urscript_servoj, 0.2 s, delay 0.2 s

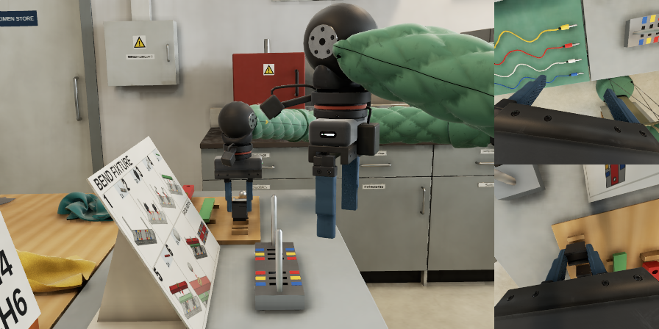R joints 85 37 -78 99 -93 99 -27, 804 -121 81, 0 0 -100, 100 -4 0, 36. L joints 98 70 -78 110 -81 107 -163, 679 452 233, 0 0 -100, -42 -91 0, 110. Torso joints 565. Camera 802 1063 420, -2 -98 -20, -100 2 -2
servoj([1.4795, 0.6432, -1.3683, 1.7239, -1.6284, 1.7243, -0.4661]) # right
rq_move(172) # right
servoj([1.7169, 1.2182, -1.3669, 1.9150, -1.4096, 1.8686, -2.8490]) # left
rq_move(0) # left
set_torso([0.565])

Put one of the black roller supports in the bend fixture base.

servoj([1.5177, 0.5666, -1.3519, 1.6949, -1.5987, 1.7632, -0.4146]) # right
rq_move(255) # right
servoj([1.7165, 1.2178, -1.3672, 1.9140, -1.4099, 1.8682, -2.8496]) # left
